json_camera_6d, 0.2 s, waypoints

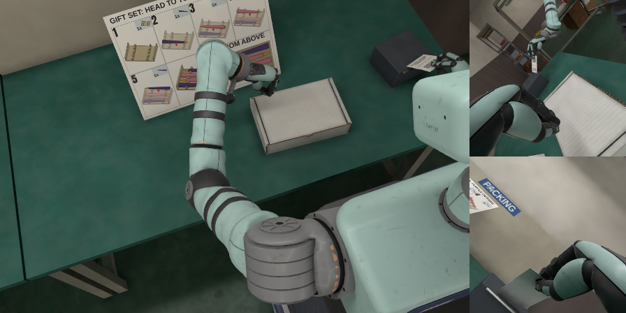R 515 -234 1112, -37 -43 82, -30 -78 -54, 0, tips 12 34 104, 18 41 105, 3 45 105. L 83 -161 1085, 18 39 90, -95 31 6, 0, tips 12 -36 104, 18 -41 105, 3 -40 104. Base. Camera 1065, -5 -43 -90
{"right": {"position": [0.515, -0.234, 1.112], "rotation": [-0.880, 0.448, -0.160, -0.300, -0.784, -0.544], "gripper": 0.000, "thumb": [0.012, 0.034, 0.104], "index": [0.018, 0.041, 0.105], "middle": [0.003, 0.045, 0.105]}, "left": {"position": [0.083, -0.161, 1.085], "rotation": [0.256, 0.867, -0.428, -0.950, 0.308, 0.056], "gripper": 0.000, "thumb": [0.012, -0.036, 0.104], "index": [0.018, -0.041, 0.105], "middle": [0.003, -0.040, 0.104]}, "base": [0.000, 0.000, 0.000]}

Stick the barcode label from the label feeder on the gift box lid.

{"right": {"position": [0.495, -0.235, 1.091], "rotation": [-0.890, 0.429, -0.155, -0.299, -0.804, -0.514], "gripper": 0.000, "thumb": [0.014, 0.045, 0.100], "index": [0.017, 0.033, 0.102], "middle": [0.004, 0.042, 0.103]}, "left": {"position": [0.082, -0.161, 1.086], "rotation": [0.256, 0.867, -0.428, -0.949, 0.309, 0.057], "gripper": 0.000, "thumb": [0.014, -0.047, 0.100], "index": [0.017, -0.034, 0.102], "middle": [0.004, -0.038, 0.103]}, "base": [0.000, 0.000, 0.000]}
